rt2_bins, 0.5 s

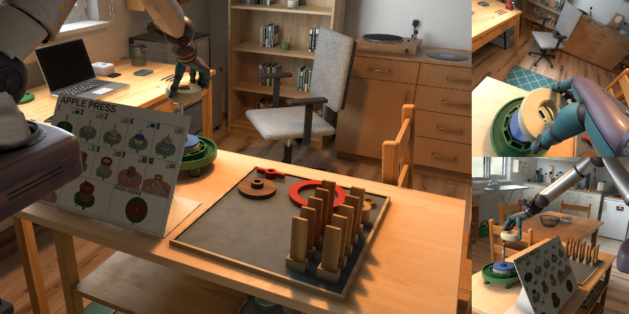R 709 47 262, 5 31 -95, 100 -8 3, 96, tips 15 -11 124, 21 103 125, 4 103 125, -12 96 122, -28 97 106. Base. Camera -425 -663 651, 82 39 -41, 43 -90 1

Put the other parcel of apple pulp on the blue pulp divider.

0 136 139 122 128 128 129 33 128 128 128 128 128 128 128 128 128 128 128 128 128 128 128 128 128 128
